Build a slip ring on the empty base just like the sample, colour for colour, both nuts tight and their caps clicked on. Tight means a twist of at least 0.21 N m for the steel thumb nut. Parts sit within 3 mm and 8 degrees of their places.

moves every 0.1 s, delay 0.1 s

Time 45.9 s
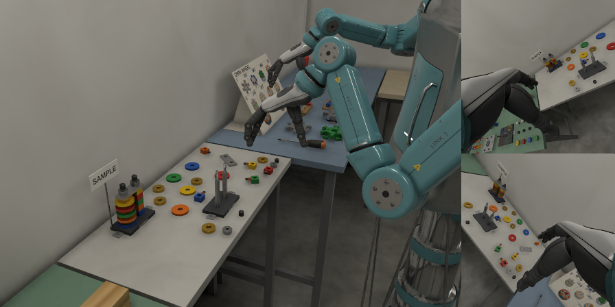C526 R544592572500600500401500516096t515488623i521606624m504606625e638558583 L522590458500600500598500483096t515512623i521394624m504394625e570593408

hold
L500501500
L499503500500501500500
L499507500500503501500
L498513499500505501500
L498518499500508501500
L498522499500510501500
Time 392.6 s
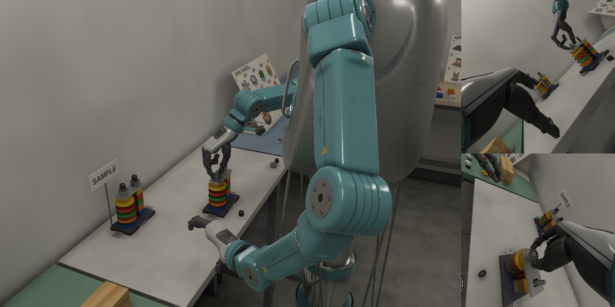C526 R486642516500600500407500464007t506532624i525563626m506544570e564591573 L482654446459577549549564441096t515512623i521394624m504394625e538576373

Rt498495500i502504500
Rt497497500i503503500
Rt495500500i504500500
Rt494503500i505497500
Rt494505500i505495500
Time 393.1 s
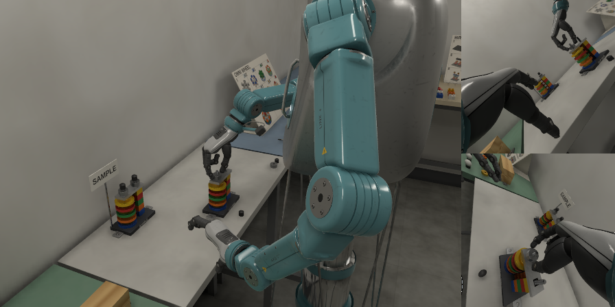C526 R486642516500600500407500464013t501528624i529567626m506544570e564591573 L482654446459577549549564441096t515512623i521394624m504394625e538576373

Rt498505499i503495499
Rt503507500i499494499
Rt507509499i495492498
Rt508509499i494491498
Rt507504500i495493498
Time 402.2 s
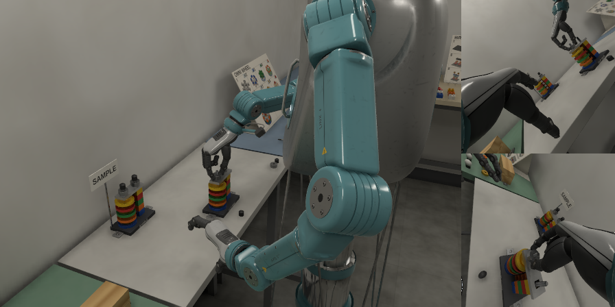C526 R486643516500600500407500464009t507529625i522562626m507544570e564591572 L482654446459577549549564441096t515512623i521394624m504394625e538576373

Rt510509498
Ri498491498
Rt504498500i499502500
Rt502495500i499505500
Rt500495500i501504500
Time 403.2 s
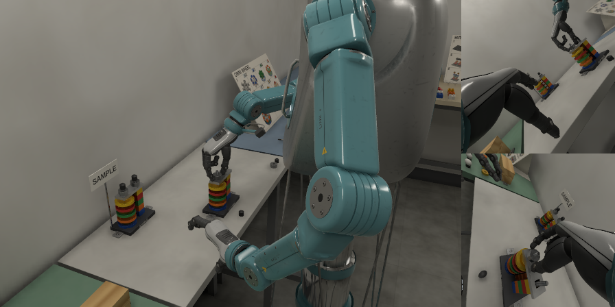C526 R486643516500600500407500464013t500527625i530564626m507544570e564591572 L482654446459577549549564441096t515512623i521394624m504394625e538576373

Rt505510499i496491498
Rt508510499i494490498
Rt508506500i495493499
Rt508505500
Rt509505500i494495498
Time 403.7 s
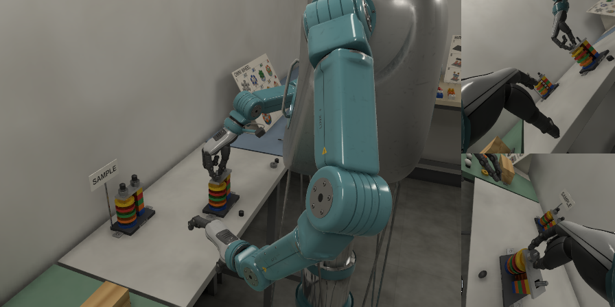C526 R486643516500600500407500464003t502533625i529558626m507544570e564591572 L482654446459577549549564441096t515512623i521394624m504394625e538576373

Rt510505499i493495497
Rt511505498i492495497
Rt512506498i493494497
Rt512507498i494493498
Rt511508498i495492498
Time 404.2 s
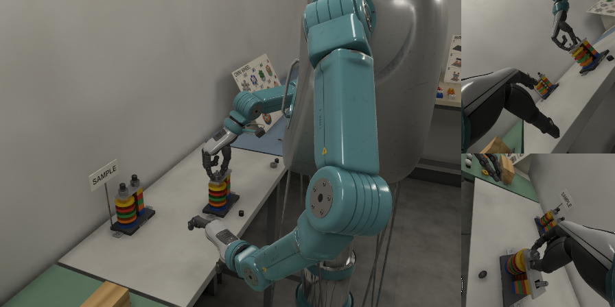C526 R486643516500600500407500463010t507529625i522563626m507544570e564591572 L482654446459577549549564441096t515512623i521394624m504394625e538576373

hold
Rt504499499i497501499
Rt502496499i498504499
Rt501495500
Rt496497500i504503500
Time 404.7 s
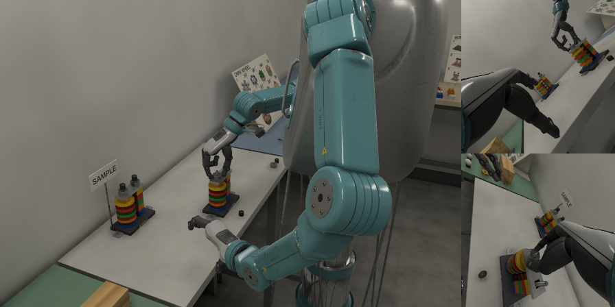C526 R486643516500600500407500464014t516526624i515566626m507544570e564591572 L482654446459577549549564441096t515512623i521394624m504394625e538576373

Rt489501500i511499500
Rt484506500i516495500
Rt485508500i513492500
Rt493509500i506492500
Rt502510500i498491499
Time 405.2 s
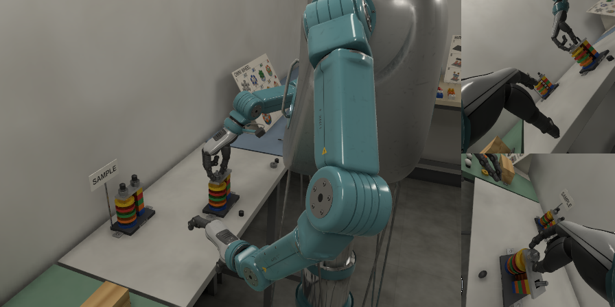C526 R486643516500600500407500464010t499529625i532562626m507544570e564591572 L482654446459577549549564441096t515512623i521394624m504394625e538576373

Rt508510499i494490498
Rt509506500
Rt508505500i495494498
Rt509504500i495494498
Rt509504499i494495498
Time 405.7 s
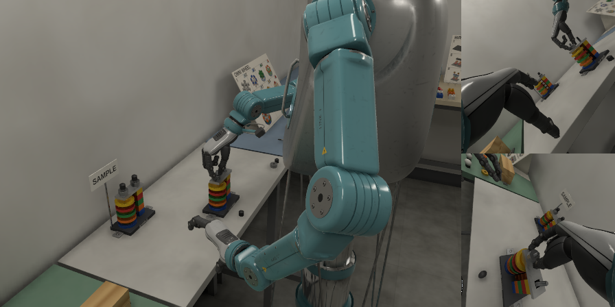C526 R486643516500600500407500464003t501533625i528558626m507544570e564591572 L482654446459577549549564441096t515512623i521394624m504394625e538576373

Rt511505498i494495497
Rt512505498i493495497
Rt512506498i493494497
Rt511508498i493493498
Rt509509498
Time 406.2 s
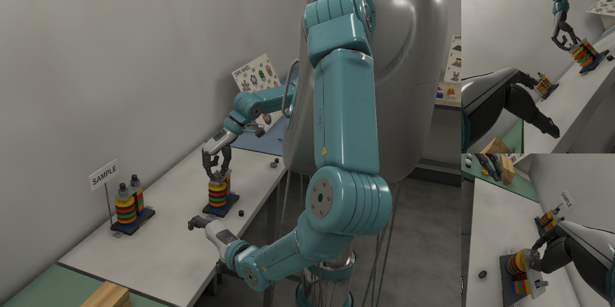C526 R486643516500600500407500463011t511528625i520563626m507544570e564591572 L482654446459577549549564441096t515512623i521394624m504394625e538576373

Rt505500500i497500500
Rt503497500i499502500
Rt502495500i499504500
Rt498496500i502503500
Rt491499500i508501500
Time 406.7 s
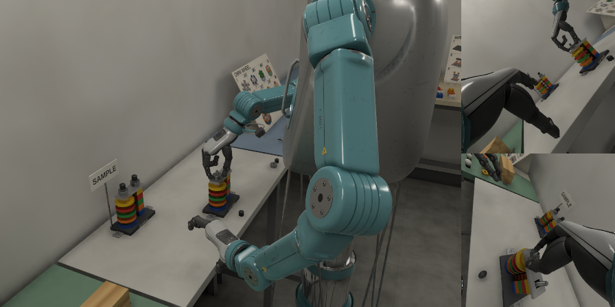C526 R486643516500600500407500464017t517524625i515567626m507544570e564591572 L482654446459577549549564441096t515512623i521394624m504394625e538576373

Rt485504500i514497500
Rt484508499i515493499
Rt490509499i509492499
Rt499509500i501491499
Rt506510500i495490499
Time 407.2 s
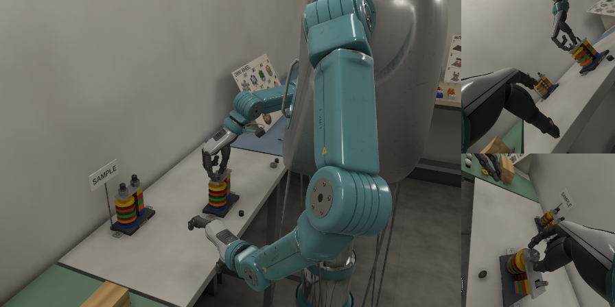C526 R486643516500600500407500464007t499531624i532561626m507544570e564591572 L482654446459577549549564441096t515512623i521394624m504394625e538576373

Rt508509500i494490498
Rt508505500i495494498
Ri495494498
Rt509505499i494495498
Rt510504498i493495497
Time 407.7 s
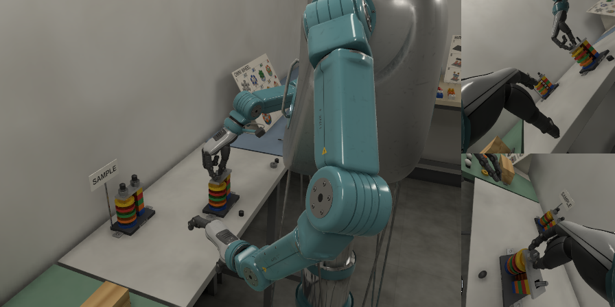C526 R486643516500600500407500464004t502533625i528558626m507544570e564591572 L482654446459577549549564441096t515512623i521394624m504394625e538576373

Rt512505498i493495497
Rt512506498i493494497
Rt512507498i494493497
Rt510509498i495492498
Rt508509498
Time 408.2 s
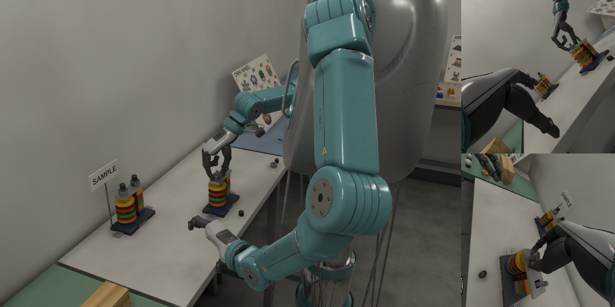C526 R486643516500600500407500464012t512528625i518564626m507544570e564591572 L482654446459577549549564441096t515512623i521394624m504394625e538576373

Rt503498500i497501500
Rt502495500i498504500
Rt500495500i500504500
Rt494498500i505502500
Rt487502500i512499500
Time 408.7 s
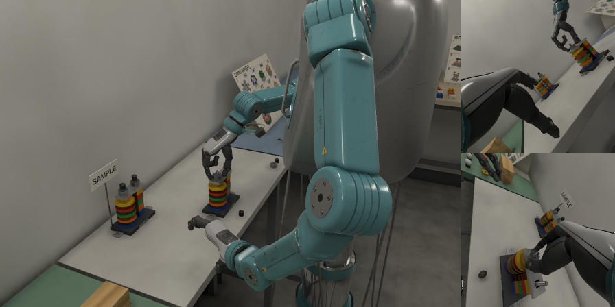C526 R486643516500600500407500464018t516523625i515568626m507544570e564591572 L482654446459577549549564441096t515512623i521394624m504394625e538576373

Rt484507500i516494500
Rt487509499i512492499
Rt495509500i504492499
Rt503509499i497491498
Rt508510499i494490498
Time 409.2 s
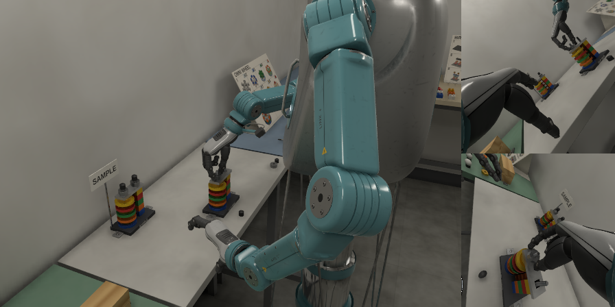C526 R486643516500600500407500464005t498532625i531559626m507544570e564591572 L482654446459577549549564441096t515512623i521394624m504394625e538576373

Rt509506500i495493499
Ri495494498
Rt509505500i495494498
Rt510505499i494495498
Rt511505498i493495497
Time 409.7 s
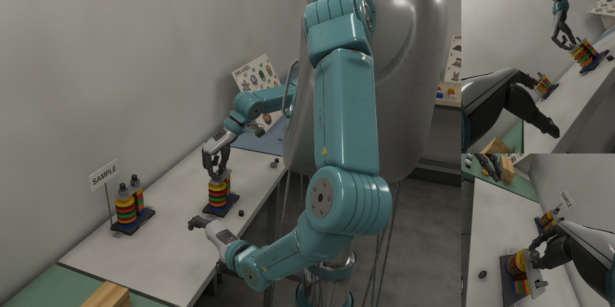C526 R486643516500600500407500464005t502532625i527559626m507544570e564591572 L482654446459577549549564441096t515512623i521394624m504394625e538576373

Rt512505498i493495497
Rt512507498i493493497
Rt511508498i494492498
Rt509509498
Rt505499500i498500500
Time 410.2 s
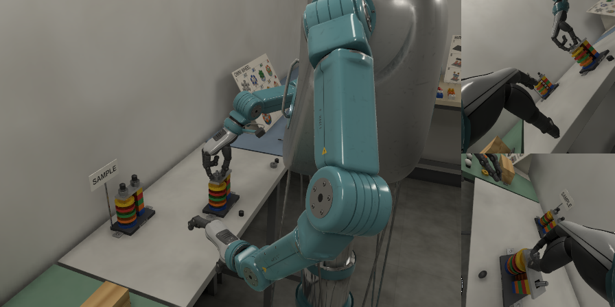C526 R486643516500600500407500464012t513528625i516564626m507544570e564591572 L482654446459577549549564441096t515512623i521394624m504394625e538576373

Rt502497499i499503499
Rt501495499i499504499
Rt497497500i503503500
Rt490500500i510500500
Rt484505500i515496500
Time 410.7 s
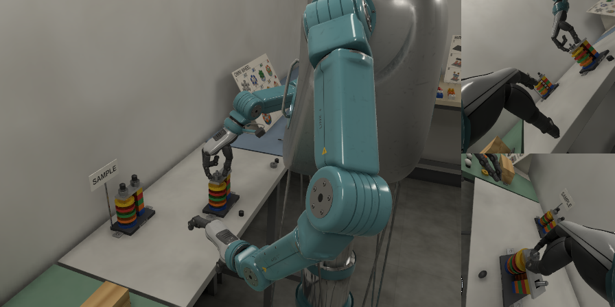C526 R486643516500600500407500464018t515523625i517568626m507544570e564591572 L482654446459577549549564441096t515512623i521394624m504394625e538576373

Rt484508500i514493500
Rt492508500i507492500
Rt501509500i500491499
Rt507510499i494490498
Rt508509499i494491498
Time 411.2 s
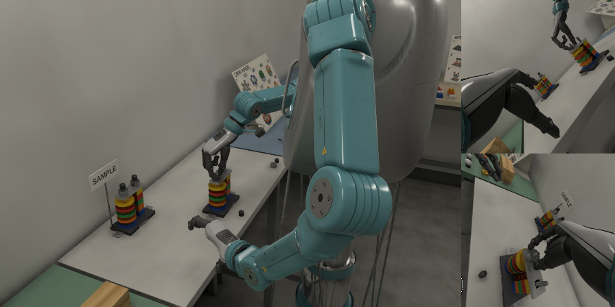C526 R486643516500600500407500464003t500533625i531558626m507544570e564591572 L482654446459577549549564441096t515512623i521394624m504394625e538576373

Rt508505499i495494498
Rt508505500i495494498
Rt509505499i494495497
Rt511505499i494495498
Rt512505498i494495497
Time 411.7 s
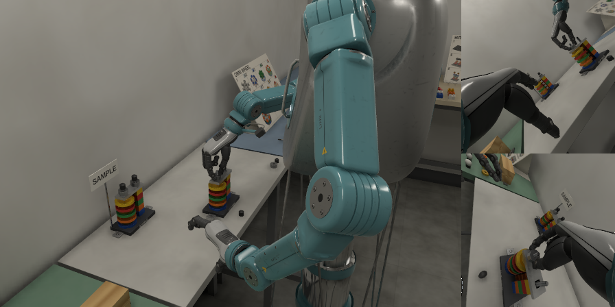C526 R486643516500600500407500464006t503532625i526560626m507544570e564591572 L482654446459577549549564441096t515512623i521394624m504394625e538576373

Rt512506498i493494497
Rt511508498i493493498
Rt510509498
Ri498491498
Rt503498500i498502500
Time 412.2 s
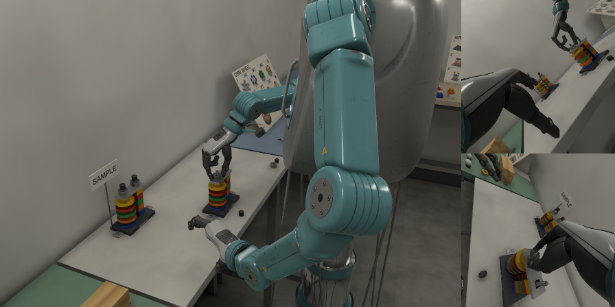C526 R486643516500600500407500464012t515528625i516564627m507544570e564591572 L482654446459577549549564441096t515512623i521394624m504394625e538576373

Rt502495499i499504499
Rt499495499i500504499
R500501500t493498500i507502500
Rt486503500i513498500
Rt483507500i515493500
